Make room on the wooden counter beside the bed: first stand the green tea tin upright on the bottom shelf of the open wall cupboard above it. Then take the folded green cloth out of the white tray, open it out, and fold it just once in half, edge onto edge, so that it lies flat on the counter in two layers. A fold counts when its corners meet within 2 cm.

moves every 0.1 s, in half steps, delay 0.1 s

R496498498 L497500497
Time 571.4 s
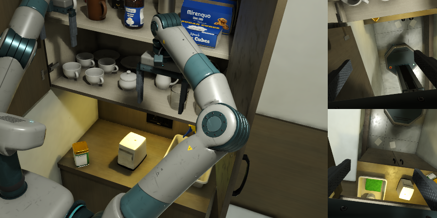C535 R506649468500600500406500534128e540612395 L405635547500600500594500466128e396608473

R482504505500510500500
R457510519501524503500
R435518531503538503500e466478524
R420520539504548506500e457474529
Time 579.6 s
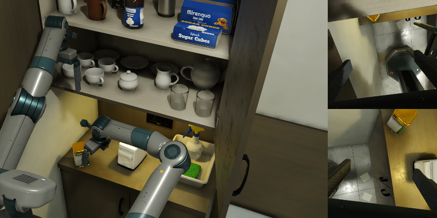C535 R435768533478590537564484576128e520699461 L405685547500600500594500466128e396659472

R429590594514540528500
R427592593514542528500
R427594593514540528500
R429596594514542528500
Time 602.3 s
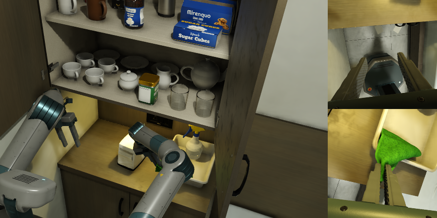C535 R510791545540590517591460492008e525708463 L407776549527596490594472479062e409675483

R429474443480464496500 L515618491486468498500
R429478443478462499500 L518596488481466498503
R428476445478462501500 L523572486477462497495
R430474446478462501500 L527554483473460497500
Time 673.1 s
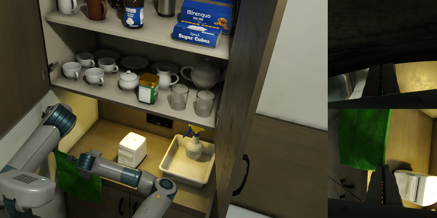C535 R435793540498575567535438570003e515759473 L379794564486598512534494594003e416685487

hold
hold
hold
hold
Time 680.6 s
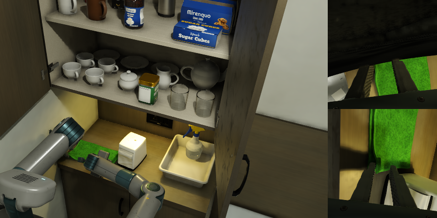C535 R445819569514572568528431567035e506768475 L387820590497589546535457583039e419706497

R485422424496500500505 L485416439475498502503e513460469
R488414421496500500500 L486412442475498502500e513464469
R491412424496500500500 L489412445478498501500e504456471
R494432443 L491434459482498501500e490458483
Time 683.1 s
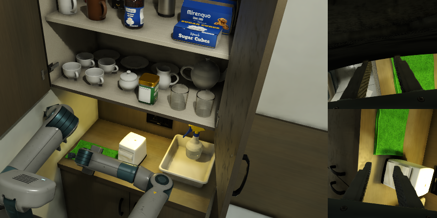C535 R441793546513574566529434569045e511755475 L385794574495597524534479592045e417688488

done
